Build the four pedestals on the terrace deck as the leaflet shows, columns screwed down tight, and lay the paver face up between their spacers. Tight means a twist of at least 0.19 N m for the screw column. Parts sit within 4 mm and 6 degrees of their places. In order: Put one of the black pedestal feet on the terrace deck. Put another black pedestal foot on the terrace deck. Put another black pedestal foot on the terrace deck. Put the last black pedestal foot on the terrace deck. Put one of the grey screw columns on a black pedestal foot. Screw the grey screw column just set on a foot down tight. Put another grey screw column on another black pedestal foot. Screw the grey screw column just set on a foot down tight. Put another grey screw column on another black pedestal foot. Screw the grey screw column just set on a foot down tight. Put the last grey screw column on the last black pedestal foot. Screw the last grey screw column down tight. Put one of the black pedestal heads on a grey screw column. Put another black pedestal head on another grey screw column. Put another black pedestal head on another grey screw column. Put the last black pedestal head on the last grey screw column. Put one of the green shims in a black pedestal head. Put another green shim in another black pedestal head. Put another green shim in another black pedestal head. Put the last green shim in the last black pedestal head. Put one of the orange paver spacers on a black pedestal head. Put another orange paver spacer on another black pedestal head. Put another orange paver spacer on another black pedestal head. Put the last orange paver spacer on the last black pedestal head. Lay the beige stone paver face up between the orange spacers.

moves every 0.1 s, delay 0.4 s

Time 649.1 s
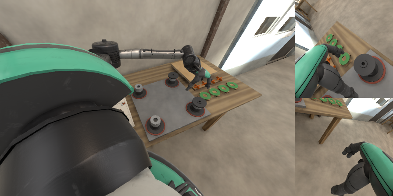C550 R624590225500600501547499588084t515497624i524596625m506596625r490540566l478539559e575513134 L564597357501600500401501483096t515512623i524394624m507394625r490459566l478460559e457543351 E552548

L462496526499486500500
L463496526499487500500
L463496526500487501500
L462496525500486501500
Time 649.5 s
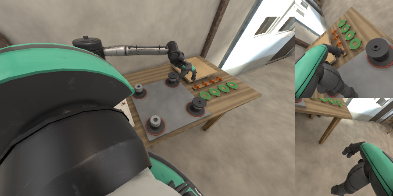C550 R624590225500600501547499588084t515497624i524596625m506596625r490540566l478539559e575513134 L548595369501600500407501463096t515512623i524394624m507394625r490459566l478460559e443539349 E552548

L461497525500486500500
L461497526500486500500
L461496527500486501500
L462495527500486501500
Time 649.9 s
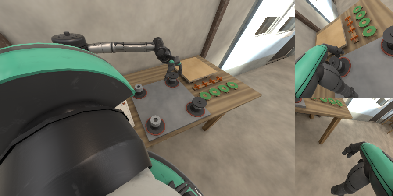C550 R624590225500600501547499588084t515497624i524596625m506596625r490540566l478539559e575513134 L532593380500600500416500445096t515512623i524394624m507394625r490459566l478460559e432534345 E552548

L463496527500486500500
L464496528500486500500
L463496527500486500500
L462495527500486501500e491498492
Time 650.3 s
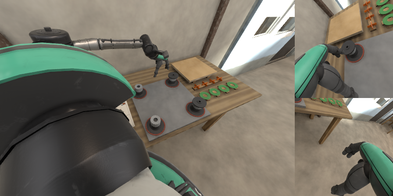C550 R624590225500600501547499588084t515497624i524596625m506596625r490540566l478539559e575513134 L516592391500600500430500429096t515512623i524394624m507394625r490459566l478460559e423529340 E552548

L462495527501486501500
L462496525501486500500
L463495521500486500500
L465496515500485500500
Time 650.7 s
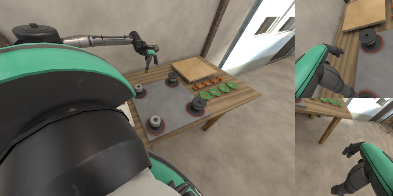C550 R624590225500600501547499588084t515497624i524596625m506596625r490540566l478539559e575513134 L500590403501600500446500416096t515512623i524394624m507394625r490459566l478460559e418525336 E552548

L469497509500484500500
L470498503500484501500
L472499498500484501500e491497491
L473499494500483500500
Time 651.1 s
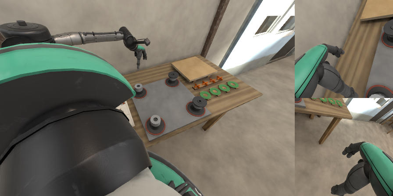C550 R624589225500600501547499588084t515497624i524596625m506596625r490540566l478539559e574512134 L484587413500600500465500406096t515512623i524394624m507394625r490459566l478460559e415523332 E552548

L474500493500482500500
L473503492500483501500
L474500494500483501500
L474499494500483500500
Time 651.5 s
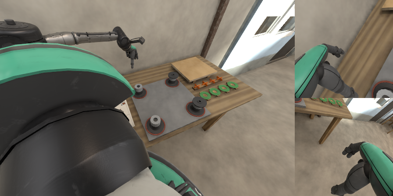C550 R624590225500600501547499588084t515497624i524596625m506596625r490540566l478539559e574513134 L471587414500600500488500401096t515512623i524394624m507394625r490459566l478460559e411522329 E552548

L473500494500483500500
L473500493500482500500
L473500492499482500500
L472500492499483501500
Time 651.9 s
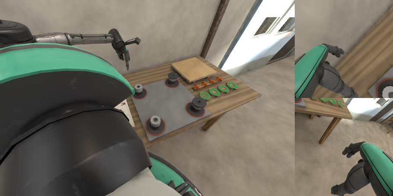C550 R624590225500600501547499588084t515497624i524596625m506596625r490540566l478539559e575513134 L460588412500600500514500401096t515512623i524394624m507394625r490459566l478460559e408520325 E552548

L472501493500483501500
L473501493500483500500
L474500492500483500500
L474499492500482500500
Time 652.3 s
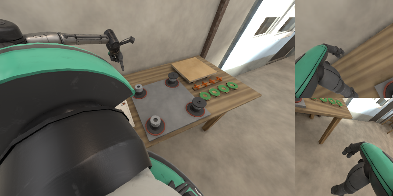C550 R624590225500600501547499588084t515497624i524596625m506596625r490540566l478539559e575513134 L448588409501600500540500408096t515512623i524394624m507394625r490459566l478460559e406518321 E552548

L474499492499482501500e497501495
L474500492499483500500
L475501493500483500500
L474500493500482500500
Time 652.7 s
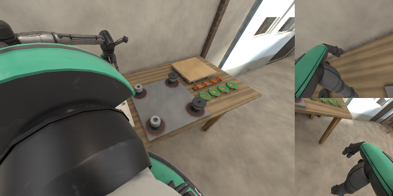C550 R624590225500600501547499588084t515497624i524596625m506596625r490540566l478539559e575513134 L437588405500600501562500421096t515512623i524394624m507394625r490459566l478460559e404516318 E552548

L474499492499483501500
L473499492499483501500
L473499492500483500500
L473500492500483500500
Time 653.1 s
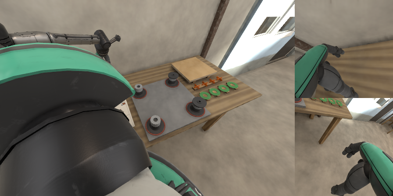C550 R624590225500600501547499588084t515497624i524596625m506596625r490540566l478539559e575513134 L425588402500600501580500440096t515512623i524394624m507394625r490459566l478460559e403515316 E552548

L473500493500482500500
L473500494500482500500
L473500493500483500500
L473500492500483501500
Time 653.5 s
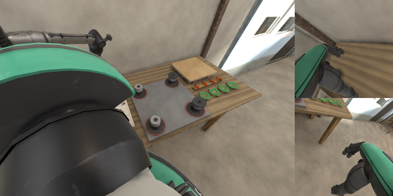C550 R624590225500600501547499588084t515497624i524596625m506596625r490540566l478539559e575513134 L414588399500600500593500462096t515512623i524394624m507394625r490459566l478460559e402514315 E552548

L474501488499483501500e498503498
L475503485499483500500
L475506483500482500500
L476508481500482500500
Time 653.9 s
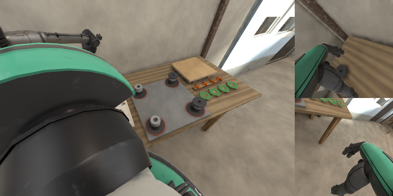C550 R624590225500600501547499588084t515497624i524596625m506596625r490540566l478539559e575513134 L402588396500600500599500487096t515512623i524394624m507394625r490459566l478460559e402514314 E552548

L477509479500483500500
L477509477500483500500
L477510476500483500500
L477510477500483500500
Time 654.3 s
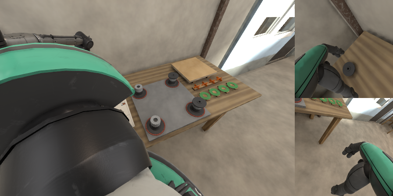C550 R624590225500600501547499588084t515497624i524596625m506596625r490540566l478539559e575513134 L391590389500600500599500514096t515512623i524394624m507394625r490459566l478460559e401515313 E552548

L477511477499482500500
L478512477499483500500
L481515478500485500500
L483518481500487500500e497509497
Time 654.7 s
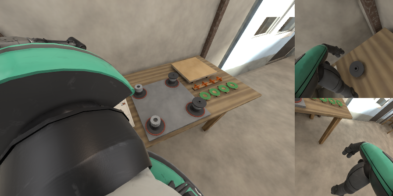C550 R624590225500600501547499588084t515497624i524596625m506596625r490540566l478539559e575513134 L381594380500600501592500538096t515512623i524394624m507394625r490459566l478460559e400515310 E552548

L487525486500490500500
L492532492500493500500
L496534496
L498533499
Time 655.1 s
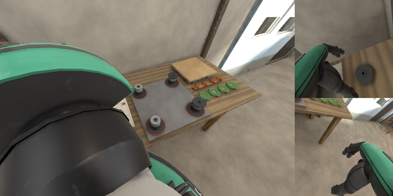C550 R624590225500600501547499588084t515497624i524596625m506596625r490540566l478539559e575513134 L372600370500600500581500559096t515512623i524394624m507394625r490459566l478460559e399516308 E552548

L500527500
L501521500
L501514499
L500508499
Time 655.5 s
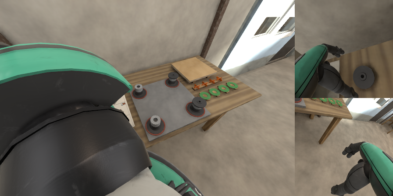C550 R624590225500600501547499588084t515497624i524596625m506596625r490540566l478539559e575513134 L369614367500600500575500566096t515512623i524394624m507394625r490459566l478460559e399522311 E552548

L500504500
hold
hold
hold
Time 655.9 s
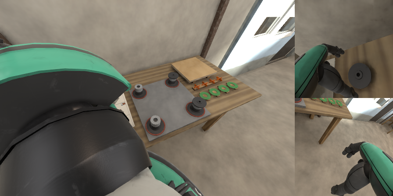C550 R624590225500600501547499588084t515497624i524596625m506596625r490540566l478539559e575513134 L369622367500600500575500566096t515512623i524394624m507394625r490459566l478460559e401525315 E552548

L500501500
L500503500
L500506500
L499510501
L499514502
L500517502
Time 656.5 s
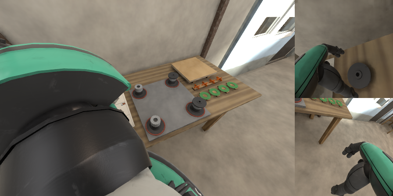C550 R624590225500600501547499588084t515497624i524596625m506596625r490540566l478539559e575513134 L369623367500600500575500566096t515512623i524394624m507394625r490459566l478460559e401526315 E552548

L501521501
L501523501
L501521501
L500519501
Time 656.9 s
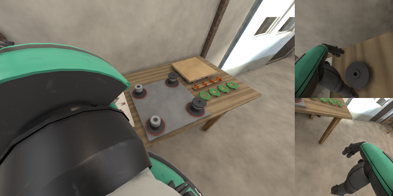C550 R624590225500600501547499588084t515497624i524596625m506596625r490540566l478539559e575513134 L369627367500600500575500566096t515512623i524394624m507394625r490459566l478460559e402528318 E552548

L500515500
L500511501e514502517
L500507500
L499504500
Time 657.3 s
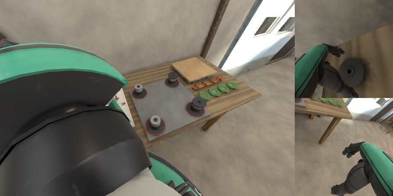C550 R624590225500600501547499588084t515497624i524596625m506596625r490540566l478539559e575513134 L369637368500600500575500566096t515512623i524394624m507394625r490459566l478460559e406532323 E552548

L500502499
hold
hold
hold
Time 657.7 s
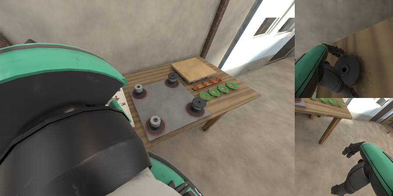C550 R624590226500600501547499588084t515497624i524596625m506596625r490540566l478539559e575513134 L369643368500600500575500566096t515512623i524394624m507394625r490459566l478460559e412534330 E552548

Lt500495501i499509501m500505500
hold
Lt500496501i500507501m500505500
Lt500494500i500505500m500505500
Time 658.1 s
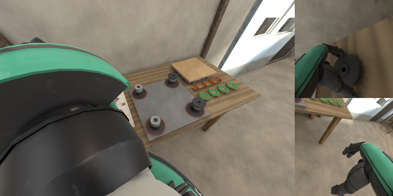C550 R624591225500600501547499588084t515497624i524596625m506596625r490540566l478539559e575513134 L369643368500600500575500566096t515512623i524394624m507394625r490459566l478460559e413534331 E552548

Lt500494500i500505500m500505500
Lt500495500i500505500m500505500
Lt500495500i500505500m500505500
Lt500494500i500505500m500505500
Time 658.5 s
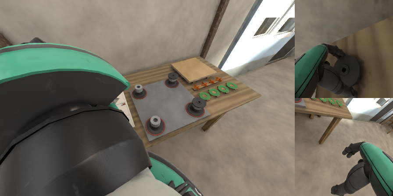C550 R624591225500600501547499588084t515497624i524596625m506596625r490540566l478539559e575513134 L369643368500600500575500566091t515507624i524403625m506399625r490459566l478460559e413534331 E552548

Lt500499500i500500501m500505500
Li500499500m500505500
Lt500494501i500503500m500501500
Lt500487501i500507500m500503500r500500498l501500498
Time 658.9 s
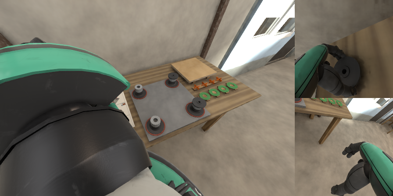C550 R624591225500600501547499588084t515497624i524596625m506596625r490540566l478539559e575513134 L369643368500600500575500566078t515501624i524408625m506406625r490459566l478460559e413534331 E552548

Lt500481501i500508501m500505500r500500497
Li499508500m500507499l501500497
Li499509500r500500497
Lt501484500r500500497l500500498
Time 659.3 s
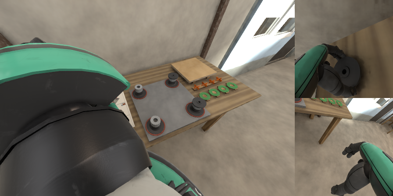C550 R624591225500600501547499588084t515497624i524596625m506596625r490540566l478539559e575513134 L369643368500600500575500566077t515501624i524409625m506408625r490459566l478460559e413534331 E552548

Lr500500497l500500498
Lm500507500r500500497l500500498
hold
Lr500499497l500499498
hold
